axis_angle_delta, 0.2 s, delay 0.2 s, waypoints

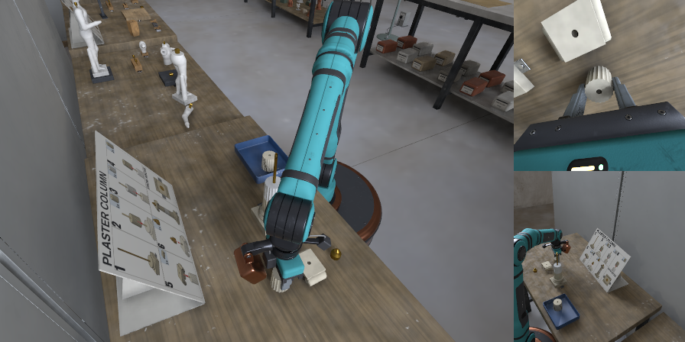R 610 245 45, 0 0 -100, 48 88 0, 46. Camera 913 439 717, -54 -50 -68, -69 72 2

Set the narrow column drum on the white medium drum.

position: -0.1 0.0 2.7; rotation: -0.51 -0.86 0.07 0.1; gripper: 4.2
